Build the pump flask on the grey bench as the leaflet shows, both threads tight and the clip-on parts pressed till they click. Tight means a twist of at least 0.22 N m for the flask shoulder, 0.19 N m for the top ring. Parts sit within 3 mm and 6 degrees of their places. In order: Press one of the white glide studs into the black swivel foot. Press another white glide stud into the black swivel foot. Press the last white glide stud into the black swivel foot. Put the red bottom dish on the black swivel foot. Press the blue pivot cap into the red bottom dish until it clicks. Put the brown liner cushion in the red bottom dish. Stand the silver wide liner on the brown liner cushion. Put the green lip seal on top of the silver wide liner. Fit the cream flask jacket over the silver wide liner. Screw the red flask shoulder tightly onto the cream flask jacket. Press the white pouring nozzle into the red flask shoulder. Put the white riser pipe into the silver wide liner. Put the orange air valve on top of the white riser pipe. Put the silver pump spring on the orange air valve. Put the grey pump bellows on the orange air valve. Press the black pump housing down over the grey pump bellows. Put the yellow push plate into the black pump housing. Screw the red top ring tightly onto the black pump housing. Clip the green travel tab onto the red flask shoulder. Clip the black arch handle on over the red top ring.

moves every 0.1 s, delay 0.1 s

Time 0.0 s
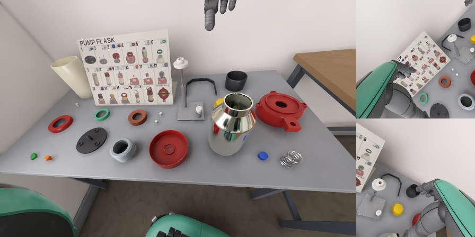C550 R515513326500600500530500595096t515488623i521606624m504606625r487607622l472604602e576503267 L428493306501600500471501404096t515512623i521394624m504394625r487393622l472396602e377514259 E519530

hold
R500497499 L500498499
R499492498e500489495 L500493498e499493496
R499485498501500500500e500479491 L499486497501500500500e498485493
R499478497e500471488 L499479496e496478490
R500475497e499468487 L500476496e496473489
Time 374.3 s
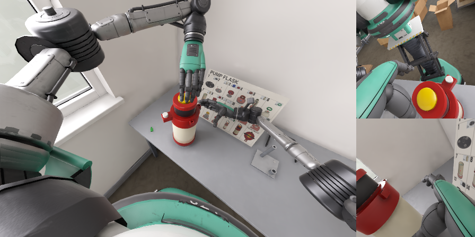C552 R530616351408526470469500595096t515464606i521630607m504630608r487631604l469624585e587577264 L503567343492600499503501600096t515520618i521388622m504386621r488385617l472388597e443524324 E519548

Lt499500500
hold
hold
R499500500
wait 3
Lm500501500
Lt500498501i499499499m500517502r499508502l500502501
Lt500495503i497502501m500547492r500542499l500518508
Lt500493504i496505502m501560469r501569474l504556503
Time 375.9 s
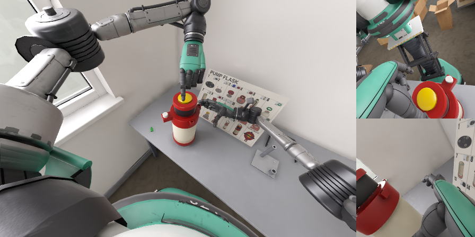C552 R529616351408526470469500595096t515464606i521630607m504630608r487631604l469624585e587577264 L503567343492600499503501600072t515512623i515394624m506456576r490460569l478461563e443524324 E519548

Lr500500498l501500498
hold
Lr500500499
Ll500500499
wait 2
L496502500503497499500t500499501i500501501
L491504501505492497500t500498501i500504502
L483507502508485493500i500507502
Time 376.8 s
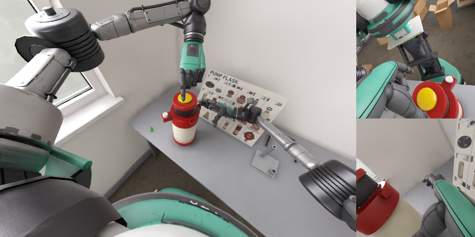C552 R529616351408525470469500595096t515464606i521630607m504630608r487631604l469624585e586577264 L502567343493600502500498600072t515512623i515394624m506456574r490460566l479461560e439524324 E519548

L478510503511480490500t500491502i500515503m500500498r500500499l500500498
L474513503513477489500t500496501i500502501m500501500r500500501l500500499
L473514503513476488500t500495501i500502500r500500501e439505477
L474514503513475488500t500486502i500511501m500500499r500500498l500499499e440505471
L474513504514475488500t500497500i500502499m501500500r499500500l500500501
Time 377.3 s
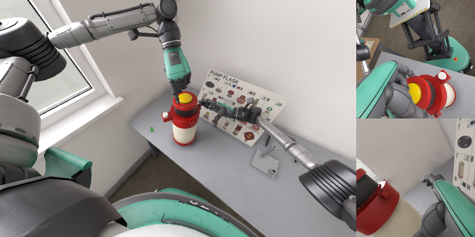C552 R529616351408526470469500595096t515464606i521630607m504630608r487631604l469624585e587577264 L492573345505597522464482591058t515504625i515406627m506457574r490460566l479461559e411526315 E519548

L475513504514475488500t500500499i500499498m500500501r500500501
L475514503514475488500t500501498m500500501r500500501
L474517503513475489500t500495497
L475519505514476489500t500491491i501506490
L476516505514476489500t500490494i500507494
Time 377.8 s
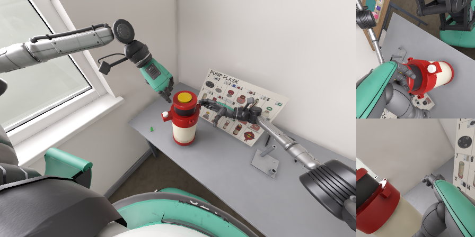C552 R529616351408526470469500595096t515464606i521630607m504630608r487631604l469624585e587577264 L479580348508588547425474561047t515496623i515410626m506457574r490460566l478461560e389531295 E519548

L477515504514475489500t500489500i500511501m500500497r500500498l501499498
L478515503514475488500t500501499i500500496m500499500r500499500l501500500
L479516503514476488500t500499490i500504486m500500501r500500501
L482516504513477489500t501496486i501504486r500500501
L485515504512479490500t499496498i500501501m500501500r500500499l500500499
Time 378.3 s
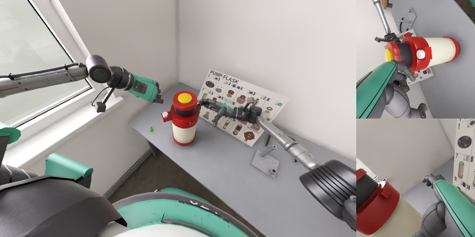C552 R529616351408526470469500595096t515464606i521630607m504630608r487631604l469624585e587577264 L468587351500574567405480522034t516488616i515421615m506456574r490460566l479461560e380533277 E519548

L488515503512481491500t499501498i500499498r500500499l499500500
Re500499500 L489515503511482492500t500499497i500502497r499500500l500499500e497508488
L490515503511482492500t501498495i501504495r500500501l500500501
L489520504509484492500t501497497m500499501
L485531505507488494500t501496499i501505500
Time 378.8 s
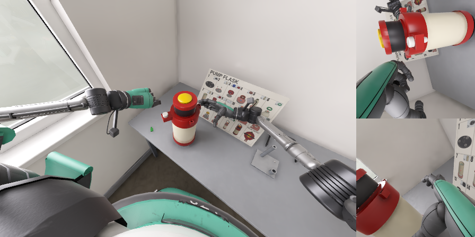C552 R529616351408526470469500595096t515464606i521630607m504630608r487631604l469624585e587577264 L461594352486561578401494487027t516483607i516424608m506457574r490460566l479461560e377536269 E519548

L485543505504493497500i500501500
L489551504t500495499i500505498m500500499r500500499l501500499
L494556502501500499500t500499500i500501500m500500499
L498558501t500499500i501503500l500500499e518508539
L501558500t500501501i500499501e520518536
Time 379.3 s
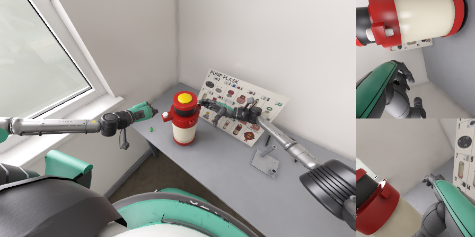C552 R529616351408526470469500595096t515464606i521630607m504630608r487631604l469624585e587577264 L455619354480557580403500476020t516478606i517430607m506456574r490460566l479461559e382538283 E519548

L502559499t500499500m500500501r500500501e522526532
L501556499l500500501e524526529
L501554499500500499500e525526527
L500541499
L500528499
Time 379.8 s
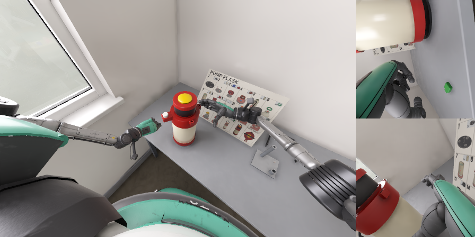C552 R529616351408526470469500595096t515464606i521630607m504630608r487631604l469624585e587577264 L455644354480557580403500476019t516477606i517429608m506456575r490460566l478461560e392548295 E519548

L500514499
hold
hold
hold
L498502503499499500500
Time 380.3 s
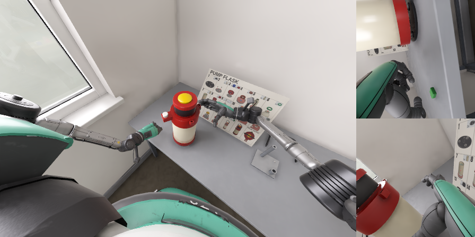C552 R529616351408526470469500595096t515464606i521630607m504630608r487631604l469624585e587577264 L455652354480557580403500476019t516477606i517429608m506456575r490460566l478461560e395553298 E519548

L496506507499498500500
L494511511499497500500
L493515513500496500500i500501500
L494517510
L496516506
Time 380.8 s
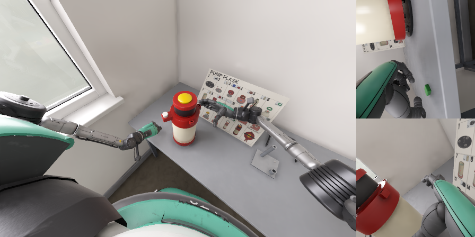C552 R529616351408526470469500595096t515464606i521630607m504630608r487631604l469624585e587577264 L452656358477558579404500472019t516477606i517429608m506456575r490460566l478461560e397555299 E519548

L498514502
L500511500
L500507499
L500503499499500500500t501499500
Lt502499501
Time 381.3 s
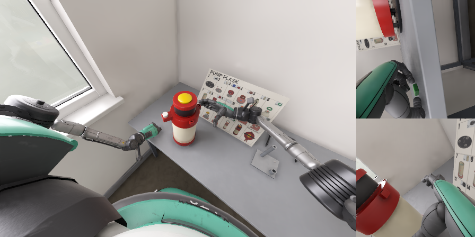C552 R529616351408526470469500595096t515464606i521630607m504630608r487631604l469624585e587577265 L451661360477557579404500471019t515477606i517430607m506456575r490460566l478461560e401559301 E519548

hold
hold
L500501499t503500501
L500500499
hold
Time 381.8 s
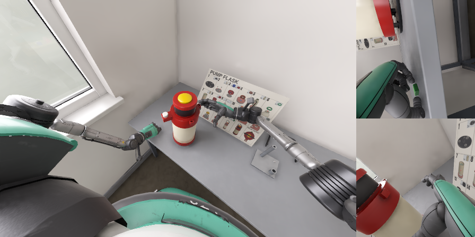C552 R529616351408525470469500595096t515464606i521630607m504630608r487631604l469624585e587577264 L451661360477558578404500471018t516476606i517430608m506456575r490460566l478461560e400559301 E519548

hold
Lt503500500
Lt502495500i500505500
L500500499
Li500505500
Li500505500
Li501505500
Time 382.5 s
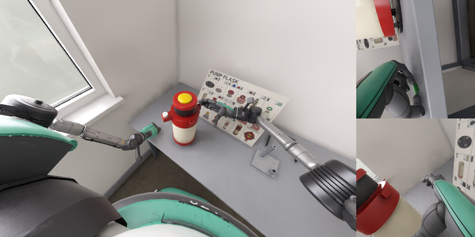C552 R529616351408526470469500595096t515464606i521630607m504630608r487631604l469624585e587577264 L451661360476558578404500471012t516472606i517434608m506456575r490460566l478461560e400558300 E519548

Lt501498500i501505500
Lt501497500i501505500
Lt501496500i501505500
Lt501500499i500501499
Lt500498499i500503498m500500498r500500498l501500498
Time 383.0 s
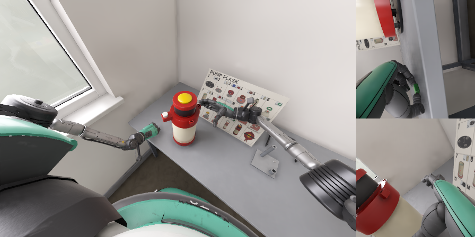C552 R529616351408526470469500595096t515464606i521630607m504630608r487631604l469624585e587577264 L451661360477558578404500471007t517470607i518440609m506456575r490460566l478461560e400558301 E519548

L499496500t501495498i501505497m500500497r500500497
L499490499m500500497r500500497l501500497
L499485500501500500500i501506498m500500497r500500497
L499485500t500498499i500504498m500500497r500500497l501500497e494490499
L501489500t499499499m500500497r500500497
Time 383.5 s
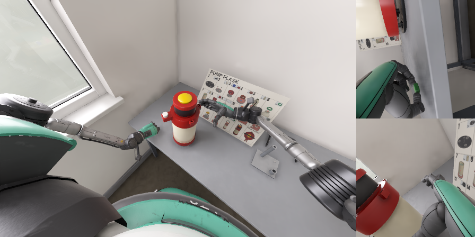C552 R529616351408526470469500595096t515464606i521630607m504630608r487631604l469624585e587577264 L451657359477558578404500471006t518469606i518440608m506456570r490460563l479461557e398555299 E519548

Lm500500497r500499498l500499498
Li501504498
hold
L500500500
hold
